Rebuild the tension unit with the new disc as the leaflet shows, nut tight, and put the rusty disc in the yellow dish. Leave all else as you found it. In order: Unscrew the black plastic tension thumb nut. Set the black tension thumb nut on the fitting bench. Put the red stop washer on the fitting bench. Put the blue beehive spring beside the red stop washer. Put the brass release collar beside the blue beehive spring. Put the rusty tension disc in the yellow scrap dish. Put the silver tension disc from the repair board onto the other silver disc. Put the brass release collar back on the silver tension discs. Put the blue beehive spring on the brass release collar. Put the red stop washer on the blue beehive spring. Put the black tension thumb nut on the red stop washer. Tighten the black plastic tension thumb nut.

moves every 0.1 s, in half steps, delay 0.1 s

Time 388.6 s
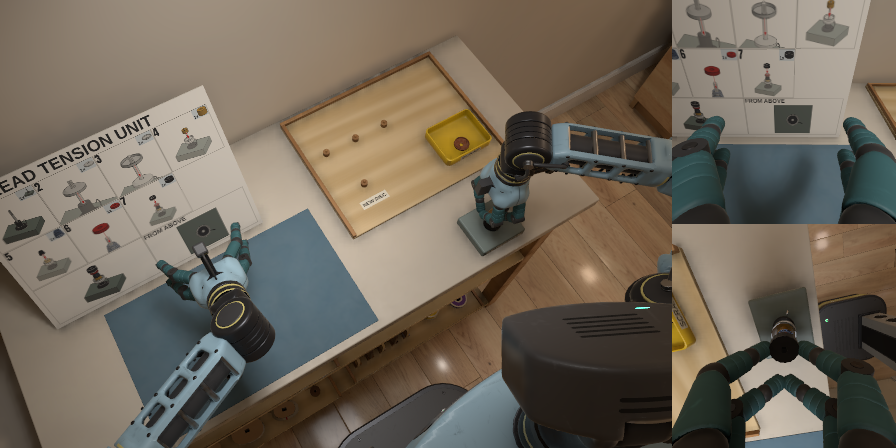C566 R571741371499600500528500404021t518482631i519519631m481506627r481494627e646692354 L447728343458557571586501551112t519566631i519434631m481434631r481566631e435688236

R498498506500552500500
R500498506500552498500
R500498506500552498500
R500496506500552500500
R500496506500552500500
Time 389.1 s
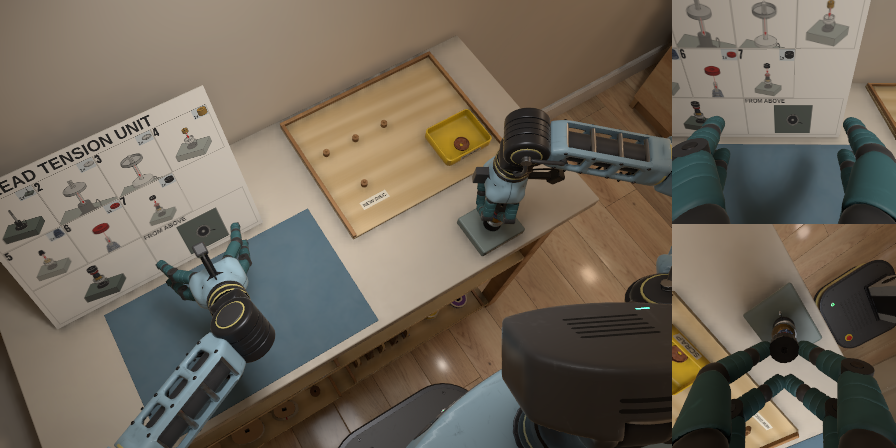C566 R571741373500600500494500400021t518482631i519519631m481506627r481494627e645693354 L447728343458557571586501551112t519566631i519434631m481434631r481566631e435688236

R502496506500552500500
R502498504500552500500
R504498504500552500500
R504498504500552500500
R504498504500552500500
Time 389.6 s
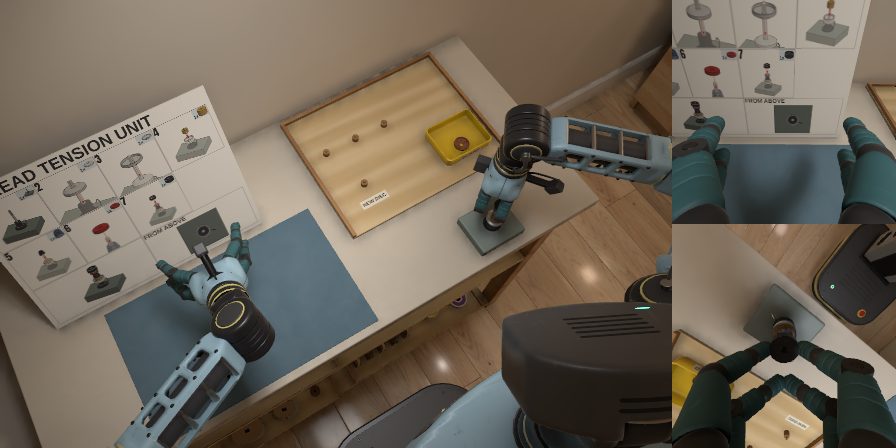C566 R572741375500600500460500408021t518482631i519519631m481506627r481494627e645693354 L447728343458557571586501551112t519566631i519434631m481434631r481566631e435688236

R504498504500552500500
R506498502500552500500
R506498502500552500500
R506496502500552500500
R506496502500552500500
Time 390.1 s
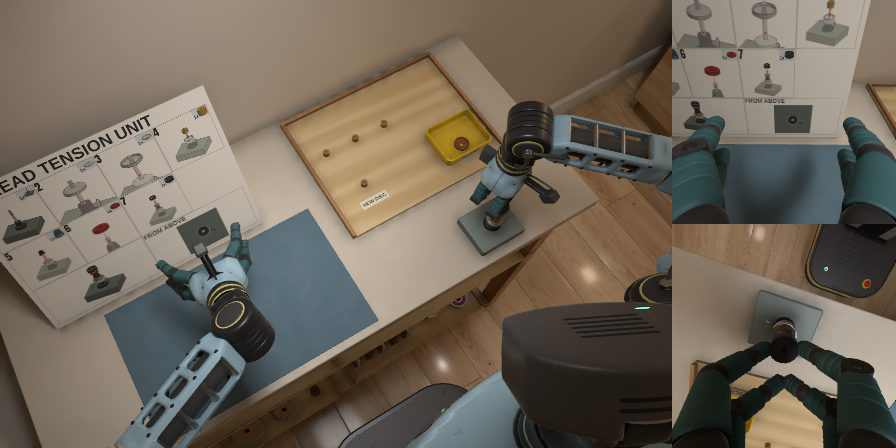C566 R573741376500600500431500427021t518481631i519519631m481506627r481494627e646693354 L447728343458557571586501551112t519566631i519434631m481434631r481566631e435688236

R508496502500552500500
R508496500500552500500
R508496500500552500500i499478490
R508496500500550500500
R506496500500546500500
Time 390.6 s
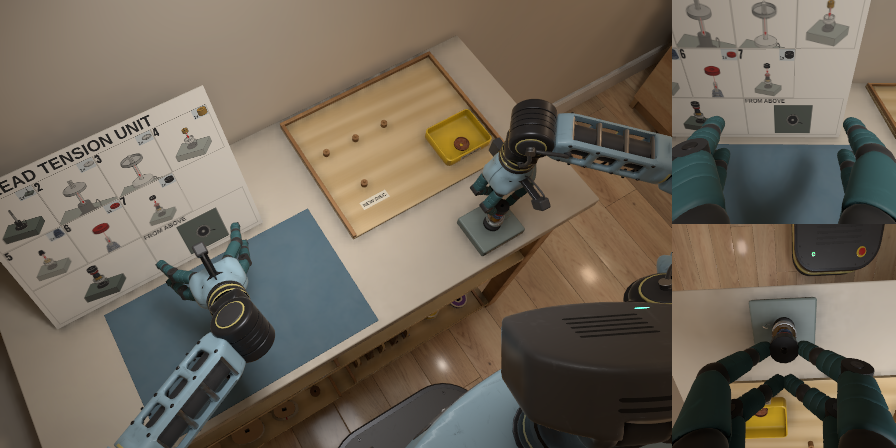C566 R574741377500600500411500455021t518481631i519519631m481506627r481494627e647692353 L447728343458557571586500551112t519566631i519434631m481434631r481566631e435688236

R506496498500540500500t501515495i499478490
R506496498500532500500i499478490
R504496498500524500500i499478490
R502496498500516500500t500516494i499478490
Ri499478490
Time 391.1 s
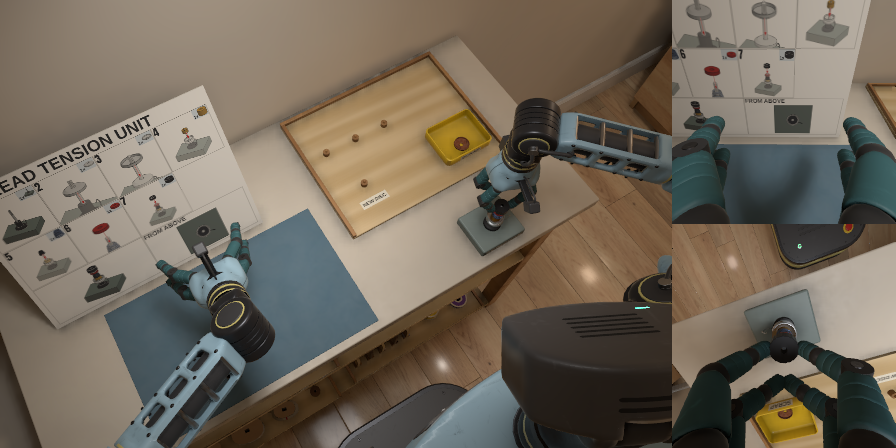C566 R575741377500600500402500480022t519481631i519519631m481506627r481494627e648692353 L447728343458557571586501551112t519566631i519434631m481434631r481566631e435688236

Ri499478490
R500496496i499478490
Ri499478490
Ri499478490
Rt500512496i499483493m500493496r500507496
Rt500504499i500494498m500498499r500502499
Rt500499500i500501500m500501500r500499500
Rt500497500i500503500m500503500r500497500
Rt500495500i500505500m500505500r500495500
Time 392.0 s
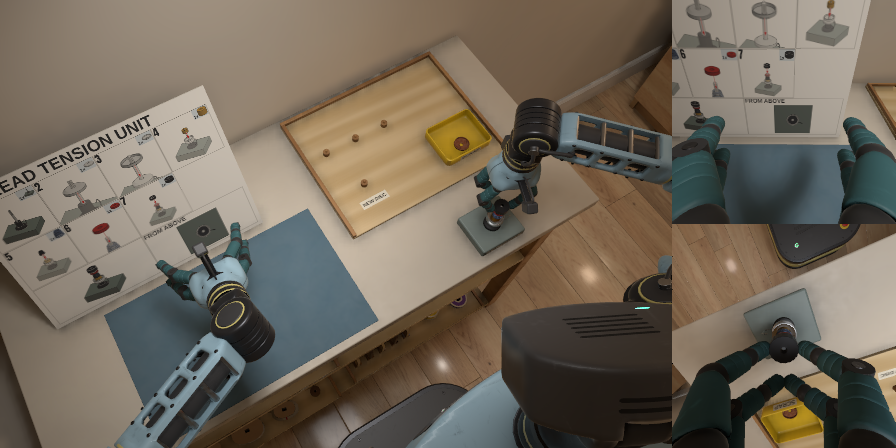C566 R576741377500600500401500484025t518480631i519521631m481507627r481493627e648692352 L447728343458557571586500551112t519566631i519434631m481434631r481566631e435688236

Rt500494499i500507500m500513502r500487502
Rt500496500i500503500m500514503r500486503
Rt500499500m500512503r500488503
Ri500499500r500493502
Rm500504501
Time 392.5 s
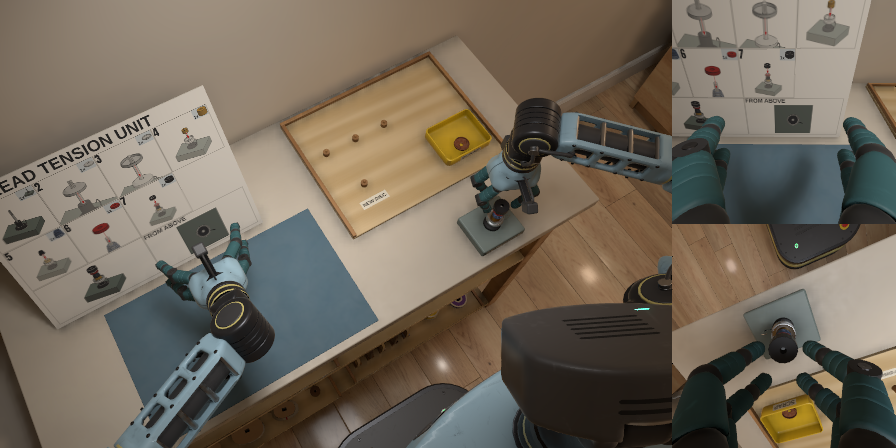C566 R575741377500600500401500483036t518474631i519526631m481522630r481478630e648692353 L447728342458557571586500551112t519566631i519434631m481434631r481566631e435688236

R500500498500498500500r500498501
R498500498500486500500
R496500498500470500500
R492498496500448500500r500499500
R490498494500428500500e492498508
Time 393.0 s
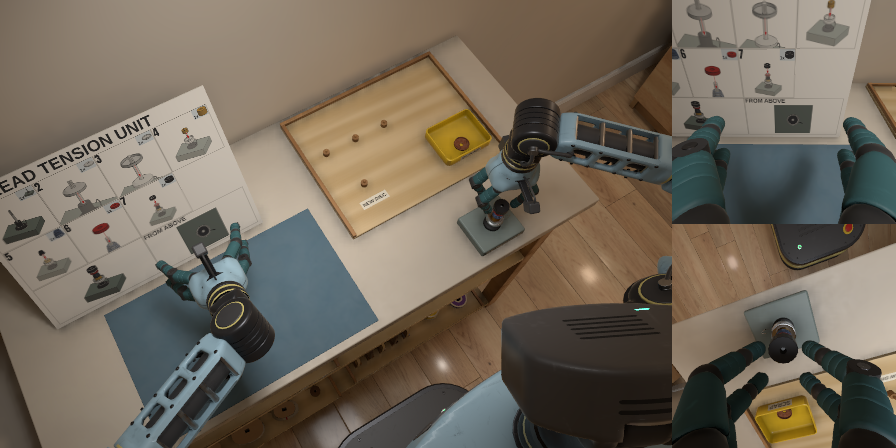C566 R575741377500600500403500475035t518474631i519525631m481524631r481475631e648692353 L447728342458557571586500551112t519566631i519434631m481434631r481566631e435688236

R486498490500404500500
R484500486500384500500
R484500482500370500500
R488500480500364500500
R492498478502362500500
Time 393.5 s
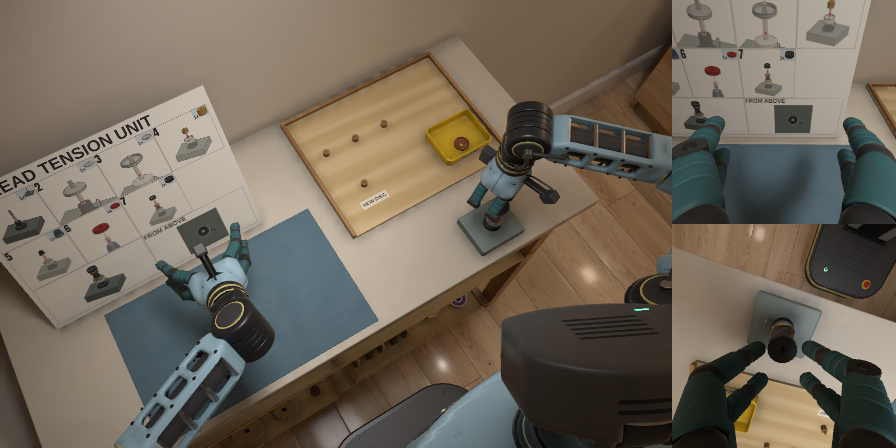C566 R572741375500600500441500419034t518474631i519525631m481524631r481475631e646692354 L447728342458557571586500551112t519566631i519434631m481434631r481566631e435688236

R494498476502362500500
R498498476500362500500
R504500476500362500500
R508500478500362500500
R512500478500362500500
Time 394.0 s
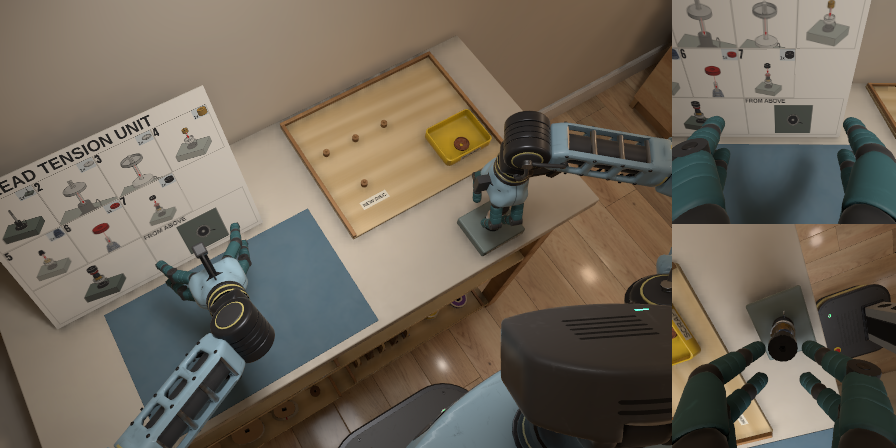C566 R571741371500600500529500404034t518474631i519525631m481524631r481475631e646692354 L447728342458557571586500551112t519566631i519434631m481434631r481566631e434688236

R514500480500362500500
R518500482500362500500
R520500486500362500500
R522500490500362500500
R524498494500362500500
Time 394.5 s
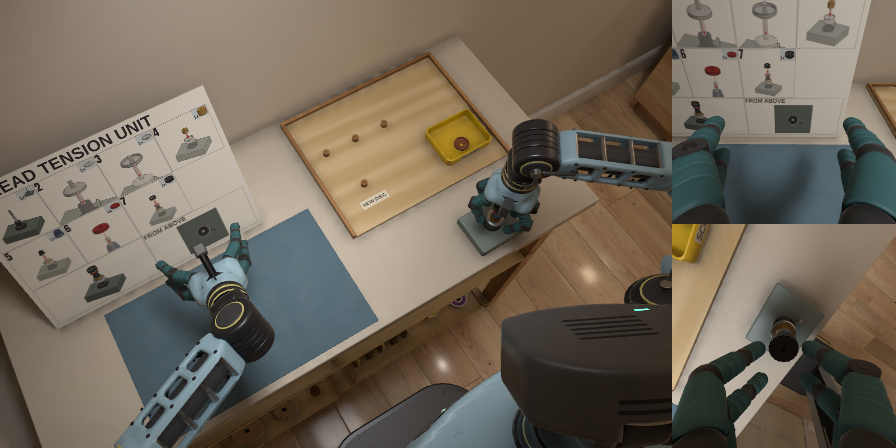C566 R574741368500600500594500465034t518474631i519525631m481524631r481475631e649690352 L447728342458557571586500551112t519566631i519434631m481434631r481566631e434688236

R524498496500362500500
R522498500500374500500
R516500504500390500500
R512500506500414500500
R510500506500434500500
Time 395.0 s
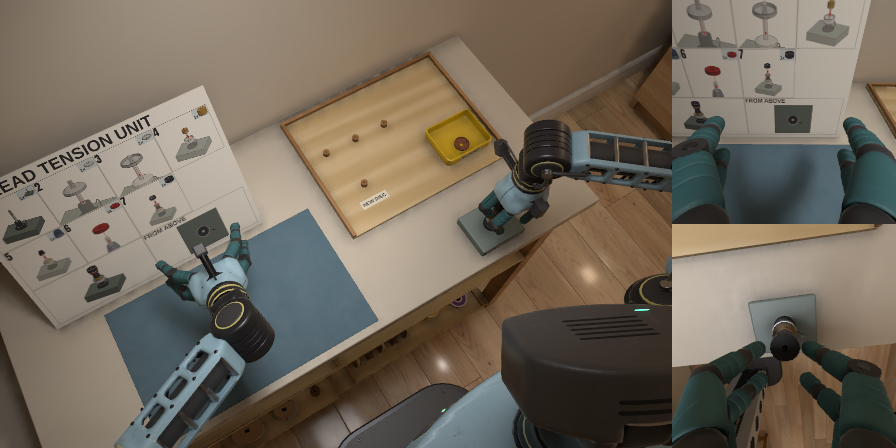C566 R578741367500600500588500547034t518474631i519525631m481524631r481475631e652687349 L447728342458557571586500551112t519566631i519434631m481434631r481566631e434688236

R508498502500458500500
hold
R502498498
hold
hold
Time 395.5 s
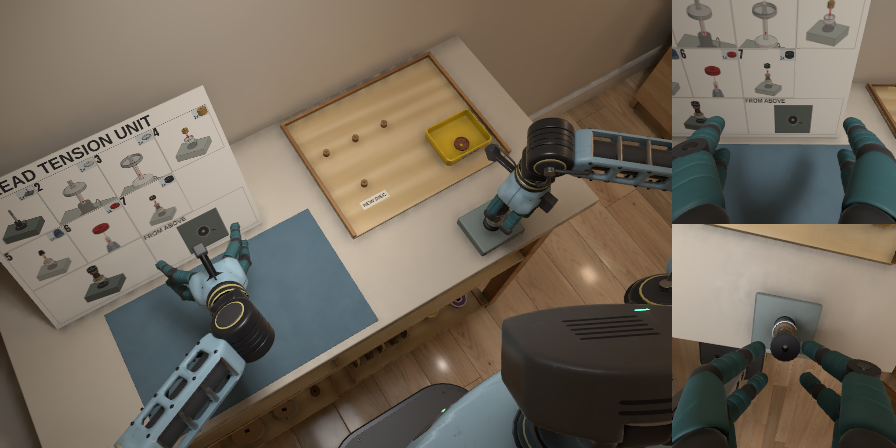C566 R579741368500600500575500566034t518474631i519525631m481524631r481475631e653686349 L447728342458557571586500551112t519566631i519434631m481434631r481566631e434688236

hold
R500500500t500510500i500490500m500491500r500510500
Rt500505499i500492499m500493499r500508499
Rt500504500i500496500m500497500r500504500
Ri500501500m500496501r500504500
Rt500506498i500491497m500493498r500508497
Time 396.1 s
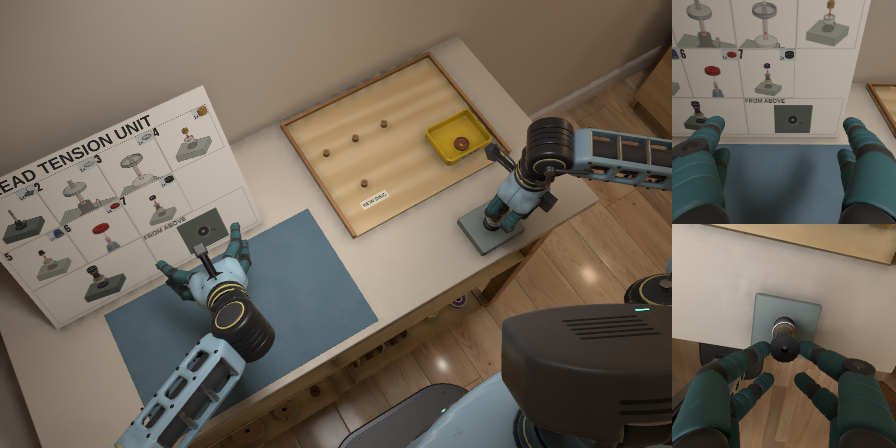C566 R579741368500600500575500566025t518480631i519521631m481518630r481481631e653686349 L447728342458557571586500551112t519566631i519434631m481434631r481566631e434688236

Rt500513495i500479492m500482493r500518493
Rt500519492i500470486m500475487r500525487
Rr500519490
Rt500519493i500470486m500485492r500515492
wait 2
R500498498500506500500
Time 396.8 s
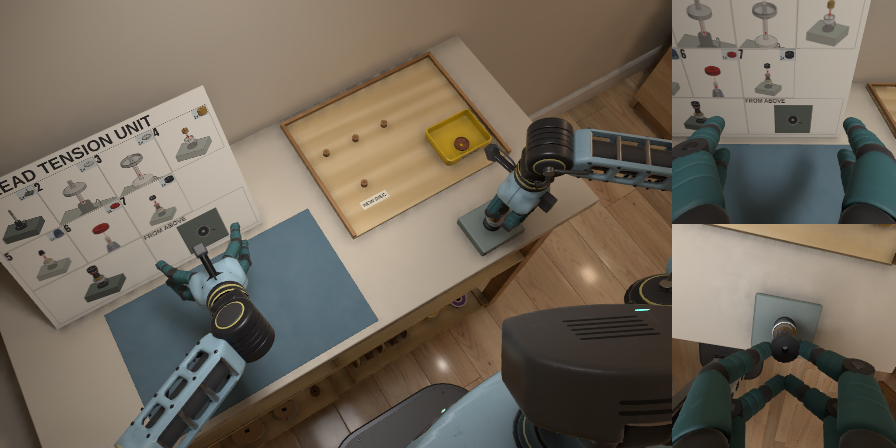C566 R579741368500600500575500566021t518482630i519520631m481506626r481495626e653686349 L447728342458557571586500551112t519566631i519434631m481434631r481566631e434688236

R500498498500512500500
R498498498500520500500
R496498498500528500500
R496498496500536500500
R494498496500544500500e498498504
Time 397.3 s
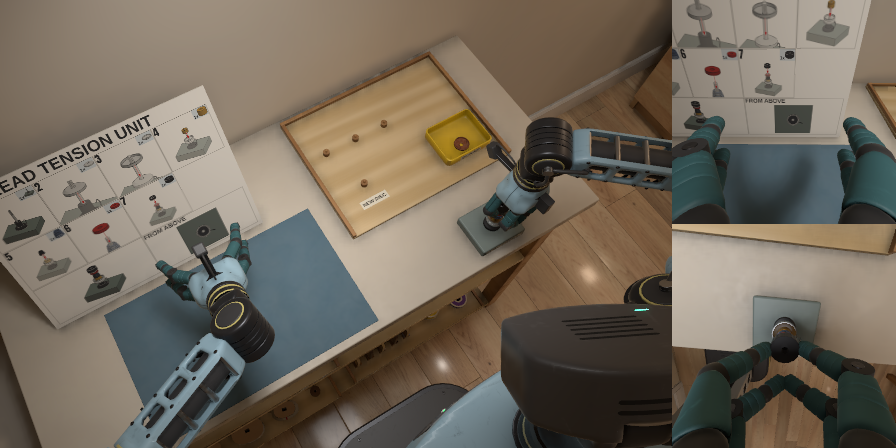C566 R579741368500600499582500558021t518482630i519520631m481506627r481495626e653687349 L447728342458557571586500551112t519566631i519434631m481434631r481566631e434688236

R492498496500548500500
R492498496500552500500
R492498496502552500500
R492498496502552500500
R492498496502552500500
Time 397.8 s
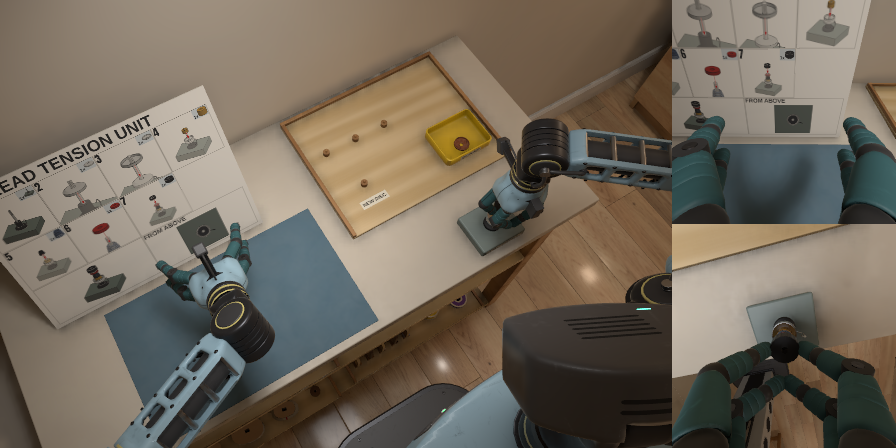C566 R577741368500600499596500529021t518482630i519520631m481506627r481495626e652687350 L447728342458557571586500551112t519566631i519434631m481434631r481566631e435687236

R492498496500552502500
R492498498500554502500
R492498498500554500500
R492498498500552500500
R492498498500552500500
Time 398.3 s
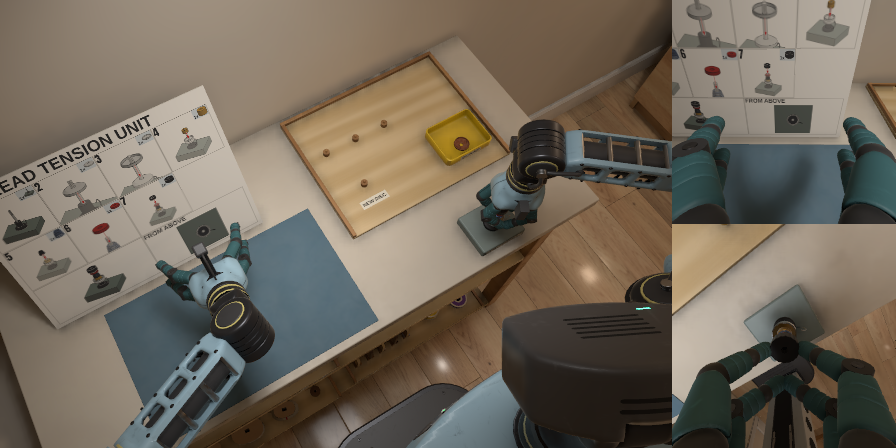C566 R576741367500600500600500494021t518482630i519520631m481506627r481495626e651688351 L447728342458557571586500551112t519566631i519434631m481434631r481566631e435687236

R492498500500552500500
R492498500500552500500
R492498502500552500500
R492498502500552500500
R494498502500552500500
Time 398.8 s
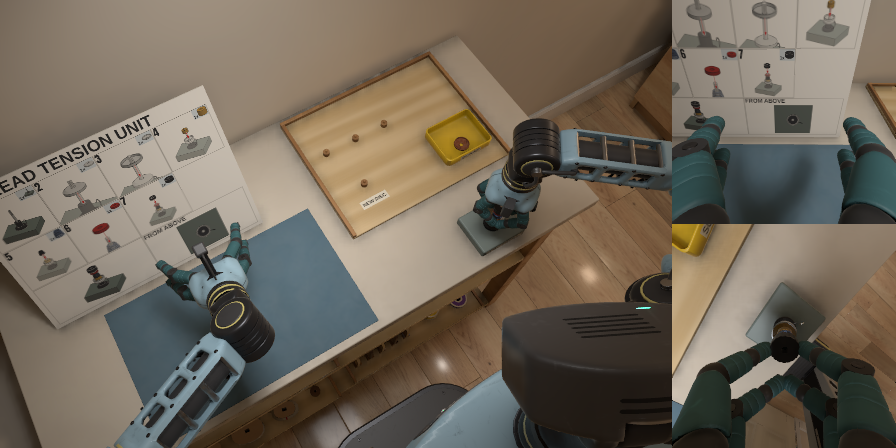C566 R574741368499600500592500460021t518482630i519520631m481506627r481495626e649690352 L447728342458557571586500551112t519566631i519434631m481434631r481566631e435687236

R494498504500552500500
R494498504500552500500
R494498504500552500500
R494498504502552500500
R494498506502554500500
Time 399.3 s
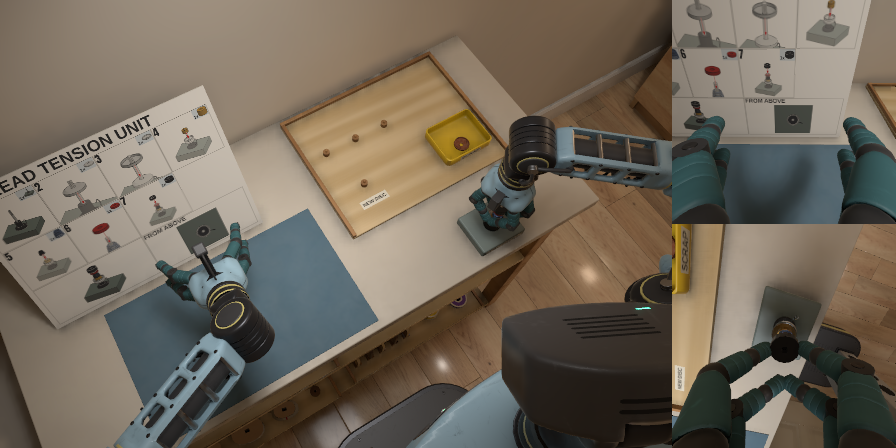C566 R573741369499600499572500431021t518482630i519520631m481506627r481495626e648691353 L447728342458557571586500551112t519566631i519434631m481434631r481566631e435687236

R494498506500554500500
R496498506500554500500
R496498506500552500500
R496498506500552500500
R496498506500552500500
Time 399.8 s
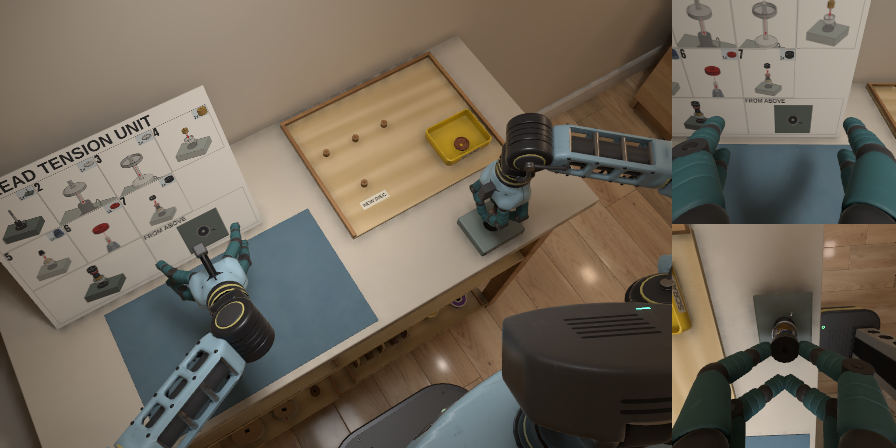C566 R572741371499600500544500410021t518482630i519520631m481506627r481495626e646692354 L447728342458557571586500551112t519566631i519434631m481434631r481566631e435687236

R498498506500552500500
R498498506500552500500e494498506
R498498506500552500500
R498498506500552500500
R500498506500552500500
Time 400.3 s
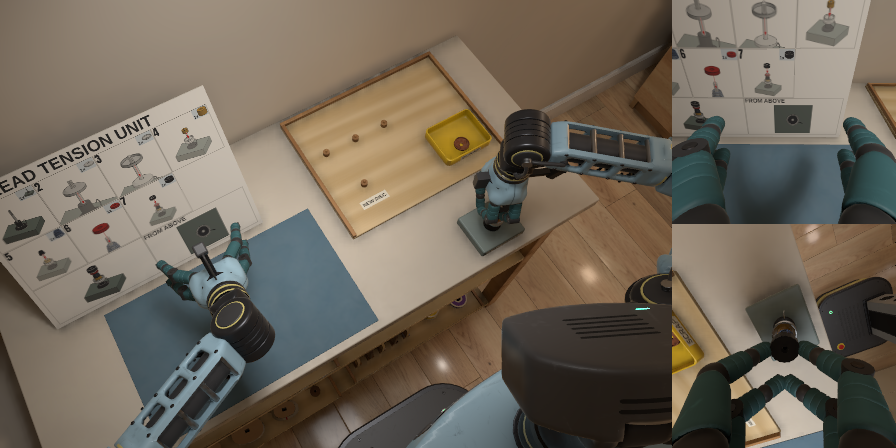C566 R571741372499600500510500401021t518482630i519520631m481506627r481495626e646692354 L447728343458557571586500551112t519566631i519434631m481434631r481566631e435688236

R500498506500552500500
R502498506500552500500
R502498506500552500500
R502498506500554500500
R502498506500554498500
